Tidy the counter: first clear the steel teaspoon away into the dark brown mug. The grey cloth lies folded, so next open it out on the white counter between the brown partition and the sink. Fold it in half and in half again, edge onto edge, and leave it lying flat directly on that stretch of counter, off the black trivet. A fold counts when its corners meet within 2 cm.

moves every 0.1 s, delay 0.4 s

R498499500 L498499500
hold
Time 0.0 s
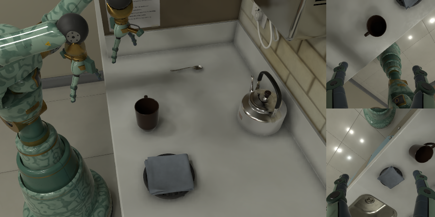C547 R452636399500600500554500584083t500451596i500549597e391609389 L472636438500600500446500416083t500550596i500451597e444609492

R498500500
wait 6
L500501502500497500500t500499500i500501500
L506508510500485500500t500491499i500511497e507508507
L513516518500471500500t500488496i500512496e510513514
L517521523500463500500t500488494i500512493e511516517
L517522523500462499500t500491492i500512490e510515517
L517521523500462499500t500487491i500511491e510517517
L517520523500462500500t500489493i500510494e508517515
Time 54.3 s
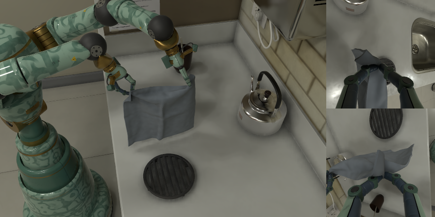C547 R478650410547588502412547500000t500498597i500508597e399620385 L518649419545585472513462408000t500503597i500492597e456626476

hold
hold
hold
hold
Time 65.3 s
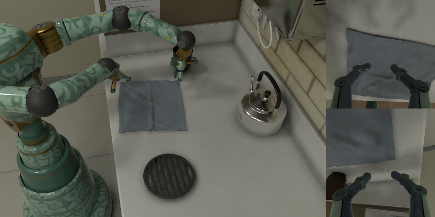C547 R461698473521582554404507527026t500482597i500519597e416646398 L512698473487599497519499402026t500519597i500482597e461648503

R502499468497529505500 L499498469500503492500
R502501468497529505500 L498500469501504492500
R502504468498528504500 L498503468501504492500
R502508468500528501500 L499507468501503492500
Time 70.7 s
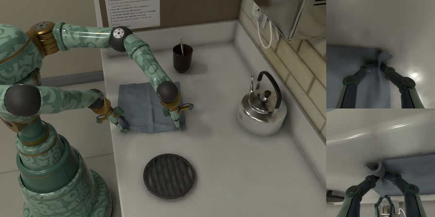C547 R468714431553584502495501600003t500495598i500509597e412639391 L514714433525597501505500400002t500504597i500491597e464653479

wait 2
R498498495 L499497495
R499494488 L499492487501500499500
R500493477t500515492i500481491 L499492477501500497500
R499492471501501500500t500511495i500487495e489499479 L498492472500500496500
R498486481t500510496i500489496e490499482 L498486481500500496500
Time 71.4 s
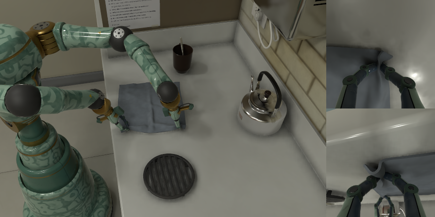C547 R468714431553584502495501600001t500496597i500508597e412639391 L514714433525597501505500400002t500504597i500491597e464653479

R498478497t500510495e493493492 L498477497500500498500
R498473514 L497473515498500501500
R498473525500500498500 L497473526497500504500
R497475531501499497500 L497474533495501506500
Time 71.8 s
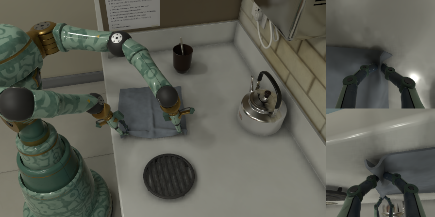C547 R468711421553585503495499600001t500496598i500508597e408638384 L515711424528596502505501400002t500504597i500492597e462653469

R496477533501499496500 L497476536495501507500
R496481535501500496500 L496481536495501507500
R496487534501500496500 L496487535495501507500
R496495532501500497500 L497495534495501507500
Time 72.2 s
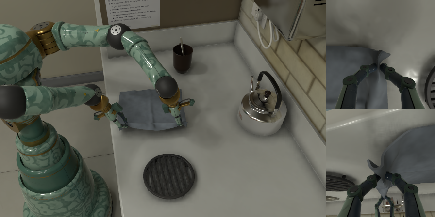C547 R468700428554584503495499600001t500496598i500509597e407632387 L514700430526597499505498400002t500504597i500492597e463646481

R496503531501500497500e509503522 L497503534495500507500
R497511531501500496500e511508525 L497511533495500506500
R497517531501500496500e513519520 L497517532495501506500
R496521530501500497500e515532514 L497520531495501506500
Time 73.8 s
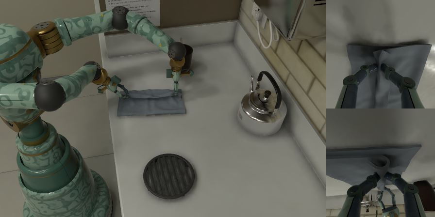C547 R465710468565576507494496600001t500496598i500509597e419654409 L512710472500598478505478403001t500504597i500492597e458654514

Rt500487499i500509500 Lt500513499i500491500
Rt500486499i500511500 Lt500514500i500488501
Rt500490500 Lt500512500i500488501
Rt500496500i500504500 Lt500505500i500494500
Lt500501500i500498500
R499500499t500495500i500505500 L498499499501500500500t500504500i500495500
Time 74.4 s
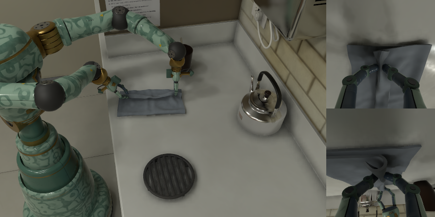C547 R465710468565576507494496600014t500488596i500512596e419654410 L512710472500598478505478403011t500512596i500490596e458654514

R499502498499498499500 L498501498507500502500
R499503498498496499500e500508497 L499503497513501504500
R498503499497495499500 L499503498515501505500
R498503501498493499500e500510497 L498502501513500504500
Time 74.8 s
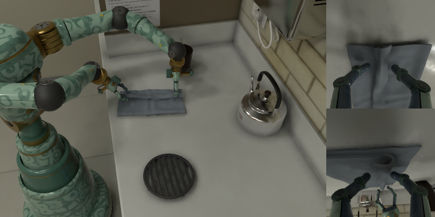C547 R465710468565576507494496600026t500481596i500518596e419654410 L512710472500598478505478403027t500520596i500481596e458654514

R498501507499488499500e499513493 L498501507508500503500
R498499511499484499500e499513494 L498499512504500503500
R497499513500482500500e499507495 L497499514502500503500
R497499513500481500500 L497499515501500502500
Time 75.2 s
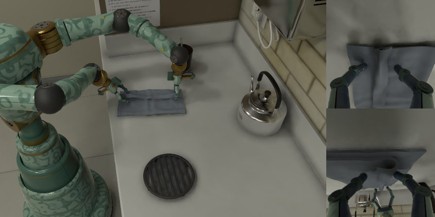C547 R465712468565576508489499599035t500476596i500523596e419656408 L512711471495600493505493400036t500523596i500477597e461653507

R498499512500481500500 L497499514501500502500
R498499512500482500500 L497498514501500502500
R498499512500482500500e500503501 L497499514501500502500
R497499513500482500500t500504500i500496500e500507501 L497498514501500502500t500496500i500504500
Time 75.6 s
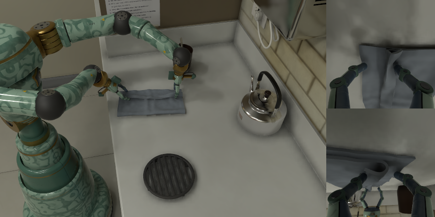C547 R464712473562575523465500594036t500476596i500523596e418660406 L511712476489599501505502400036t500524596i500477597e461654506

R497496510500484500500t500505499i500493499e500503501 L497495511501500502500t500495499i500507499
R497491507499487501500t500504500i500497500 L497490508501500502500t500497500i500504500
R497482501498492502500t500505499i500493499 L495479503499500501500t500495499i500507499
R496475495497497503500t500500501i500500501 L494470497498500500500t500500501i500499501
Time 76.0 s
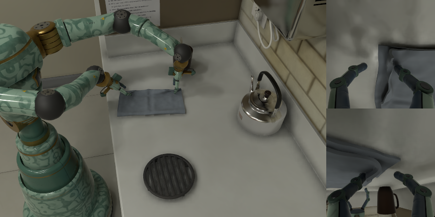C547 R464712478554576537444500583036t500476596i500523596e418660406 L511712482487599502505503400036t500524596i500477597e461654508

R495471492497500503500i500501501 L493465493497500500500
R495472492497500503500 L493467493497500500500
R496482495498500502500 L495479496
R498493498499500501500
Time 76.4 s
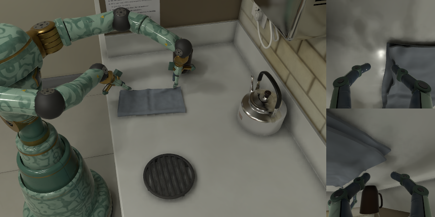C547 R463708481545577545429500571026t500481596i500518596e418657406 L510708485484599503505504400026t500519596i500482596e460652510

R499498499 L498498499
hold
hold
hold
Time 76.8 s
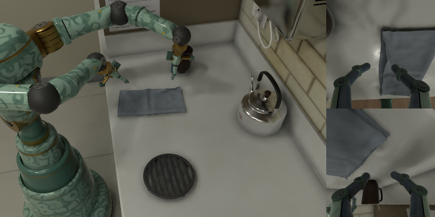C547 R462698478542580542429500570027t500480597i500519597e418650404 L508696483484599499505500400028t500520597i500481597e458648512

R496494480499501500500 L490499493503510497500
R494489459499502501500 L481499486506520495500
R492486450e485488459 L476499481507525495500e498494502
R492486451499501501500 L476500482507525495500e499494500
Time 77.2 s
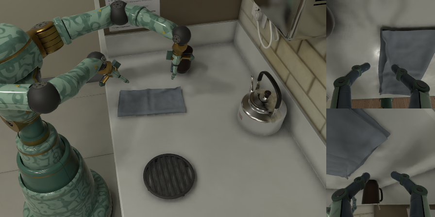C547 R462698478542581542429500570028t500480597i500519597e418650404 L508695483484599499505500400028t500520597i500481597e458648512

R492487452498502502500 L476500484507525495500e499495500
R493488453 L475500485507525496500e499496500
R493489453499502501500 L473501485505525499500e500496498
R493489454499502501500 L471502486503526503500
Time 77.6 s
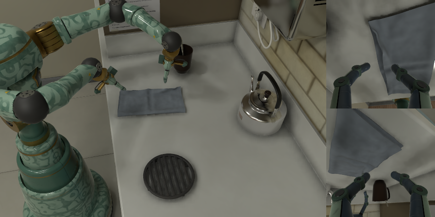C547 R460694462542582540430500572028t500480597i500519597e414647392 L501696477491599511477509403028t500520597i500481597e457646514

R493490455499502502500 L469503487502526506500
R493492456499501502500 L468503488502526507500
R493492456499501501500 L467504488502525507500
R493492457499502501500 L466504488502525507500
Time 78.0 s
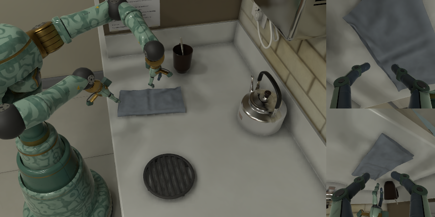C547 R458688439541584537433500574028t500480597i500519597e402643373 L490696470501598521439517422028t500520597i500481597e457644514

R493492457498502501500 L466504489502526508500
R493492457498502501500e476500484 L466504489502526508500
R493492457499502501500e478499487 L466504489502525508500
R494493459499502502500 L468503489502524507500
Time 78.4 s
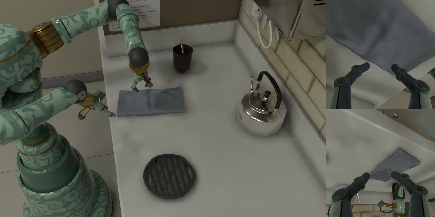C547 R456685420540585535434500575028t500480597i500519597e392644363 L476698464500597524414512451028t500520597i500481597e457644514

R496495475 L480502493501515504500
L492500498
R499499500
L500499501500500500500
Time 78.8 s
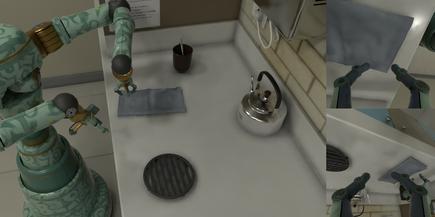C547 R454682404539586532436500577028t500480597i500519597e384643358 L464700460498596526402503482028t500520597i500481597e458644511

hold
hold
hold
hold
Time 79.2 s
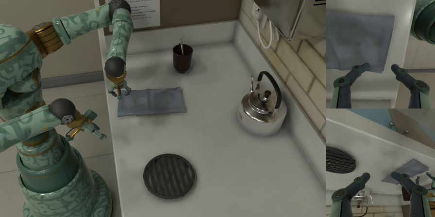C547 R454682399538587532437500577028t500480597i500519597e381644356 L461700459498596527400500491028t500520597i500481597e459644509

R499499501
L499500500
R499499501
hold
L499499500
hold
L499507503e500499500
L499522509
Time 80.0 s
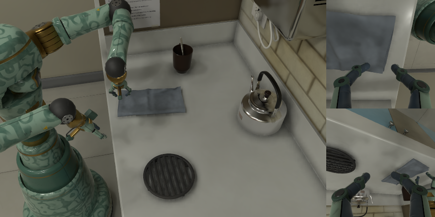C547 R454682400539587532437500577028t500480597i500519597e381644356 L461701459498596527400500492028t500520597i500481597e459644509

L499529510
L499526507
L499517503
L499507501
L499501500
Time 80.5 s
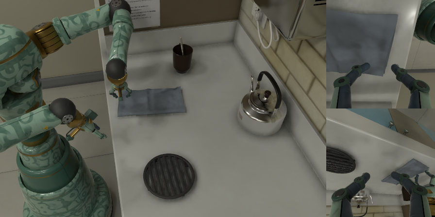C547 R454682400538587532437500577028t500480597i500519597e381644356 L461705461498596527400500492028t500520597i500481597e459645509

hold
hold
hold
L499500500
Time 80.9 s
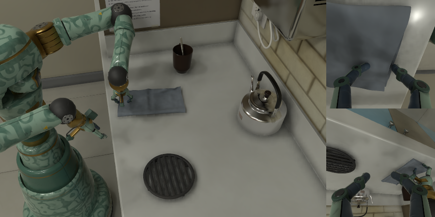C547 R454682400539587532437500577028t500480597i500519597e381644356 L461713462498596527400500492028t500520597i500481597e459649510

hold
L498501500
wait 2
Lt500494500i500506500
hold
L499501501t500494500
Lt500494500i500506500
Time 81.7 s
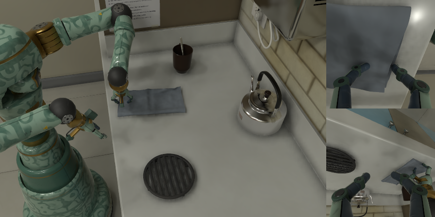C547 R454682400539587532437500577028t500480597i500519597e381644356 L461713462498596527400501491028t500520597i500480597e460649509

L499500501501500501500t500494500i500505500
Lt500494500i500505500
L498501500t500494500i500505500
L498501500t500494500i500505500
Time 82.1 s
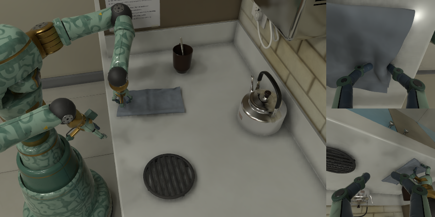C547 R454682400539587532437500577028t500480597i500519597e381644356 L461713462498596527400501492018t500514597i500485597e460649509

Lt500494499i500505500
Lt500493499i500506500
Lt500492499i500501500
Lt500494497i500507497
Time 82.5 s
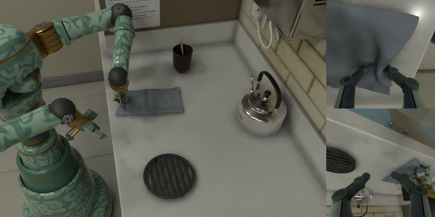C547 R454682400539587532437500577028t500480597i500519597e381644356 L461713462498596528400500492007t500507598i500489597e460649509

L499501501t500488494i500516493
Lt500484490i500524488
Lt500484490i500524487
Li500524488
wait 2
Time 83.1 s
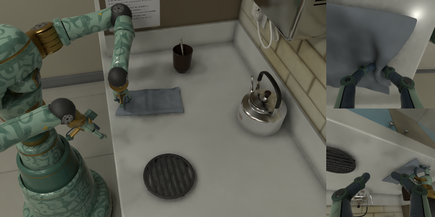C547 R454682400539587532437500577028t500480597i500519597e381644356 L461713462498596528400500492005t500504597i500488597e460649509

L503490501
L508479501499500500500
L516473502498500502500
L523473502497500504500i500523488
L529473502496500505500
L533474503495500506500
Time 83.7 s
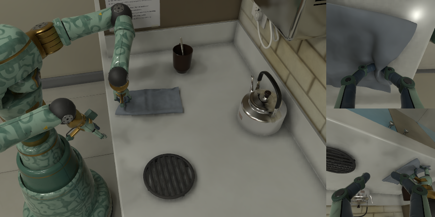C547 R454682400539587532437500577028t500480597i500519597e381644356 L462711462498596528400500492003t500503597i500489597e459648510

L534480503495500506500
L533488502495500506500
L533497502496499506500
L532506502496499505500e507503482
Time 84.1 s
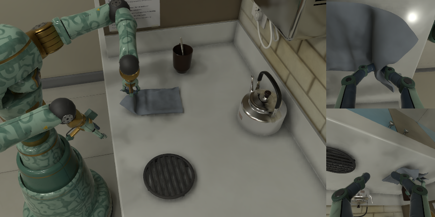C547 R454682400539587532437500577028t500480597i500519597e381644356 L471701463493597524400495492003t500503597i500490597e458646513

L531514502495500505500e508505479
L531519503495500505500e509511476
L529521503496500505500
L525520502497500504500
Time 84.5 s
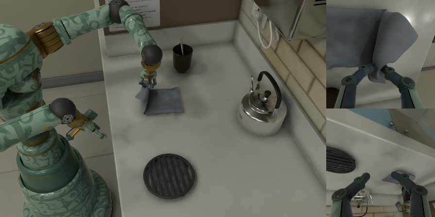C547 R454682400539587532437500577028t500480597i500519597e381644356 L488696464482597516402484492003t500504597i500490597e459646508

L518517501498500502500
L512514501
L505507501
hold
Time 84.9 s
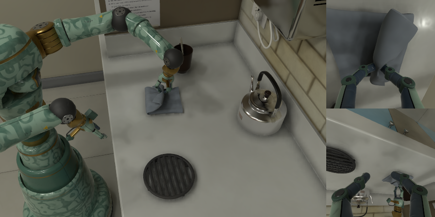C547 R454682400538587532437500577028t500480597i500519597e381644356 L500703465476597510403476493003t500504597i500490597e462650501

L498499500
hold
Lt500485491
Lt500493495i500514493
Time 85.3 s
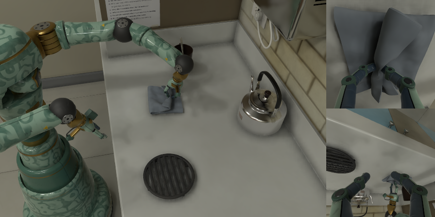C547 R454682400539587532437500577028t500480597i500519597e381644356 L506709466474596508404474493003t500504597i500490597e464654495

Lt500509499i500498499
Lt500520500i500486500
Lt500521499i500483500
Lt500516500
Lt500506499i500493500
Lt500501500
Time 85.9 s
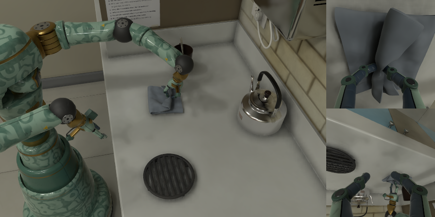C547 R454682400539587532437500577028t500480597i500519597e381644356 L506709466474596508404474493007t500508596i500490596e464654494

hold
hold
hold
hold
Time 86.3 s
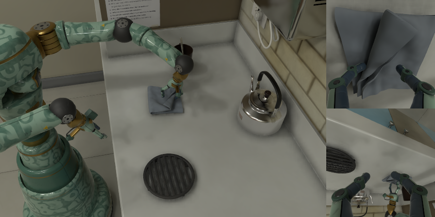C547 R454682400539587532437500577028t500480597i500519597e381644356 L506709466474596508404474493040t500526596i500475597e464654494

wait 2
L498500494501499493500
L499501488501499486500
L503499487501500484500
L509498489501500484500
L515497490501500485500
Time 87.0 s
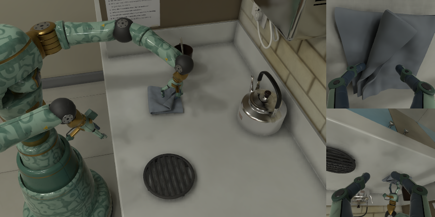C547 R454682400538587532437500577028t500480597i500519597e381644356 L506710466475596508403475493040t500526596i500475597e464654494

L517496491501500486500
L517496492501500487500
L517496492501500487500
L517496492501500487500
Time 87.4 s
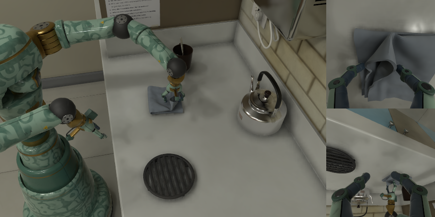C547 R454682400539587532437500577028t500480597i500519597e381644356 L511710460500599510400501492040t500526596i500475597e463652496

L517495492501500488500
L515491493500500490500
L510486495500500493500
L499479502498500499500
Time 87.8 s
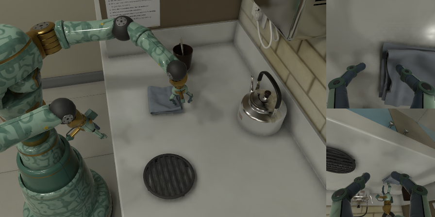C547 R454682400538587532437500577028t500480597i500519597e381644356 L519708456519597512402520492040t500526596i500475597e464651491

L488474509496501506500
L477474515493502511500
L472477516491502512500
L480485511494501508500
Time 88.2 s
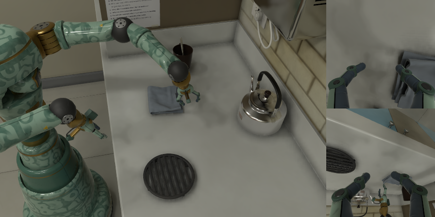C547 R454682400538587532437500577028t500480597i500519597e381644356 L524703455528595512405529492040t500526596i500475597e464649490

L491494504
hold
hold
L495507495500500503500t500495500i500505500
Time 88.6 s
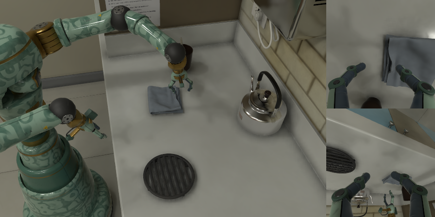C547 R454682400539587532437500577028t500480597i500519597e381644356 L515694460515599502401515492040t500526596i500475597e462646500

L492515489500500506500
L491519486500500507500t500495500i500505500
L491519486499500507500t500495500i500505500
L492518488499500506500t500495500i500505500
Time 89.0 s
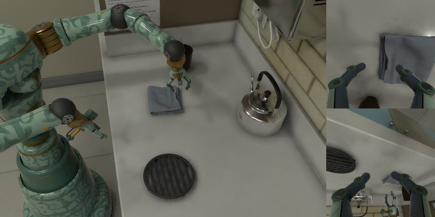C547 R454682400538587532437500577028t500480597i500519597e381644356 L514695459512599501401512492039t500525596i500475597e462646501

L494518491500500504500t500496499i500507499
L496517495500500502500t500498500i500502500
L498516497t500495499i500507498e501507491
L499512499t500500501i500499501e501505492
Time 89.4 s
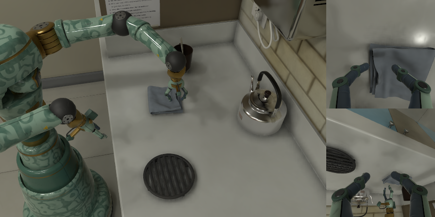C547 R454682400538587532437500577028t500480597i500519597e381644356 L511703454503600500400503492028t500519596i500481597e463649497

L498508500e502504493
L498504500i500497501
L498498501
L498486505
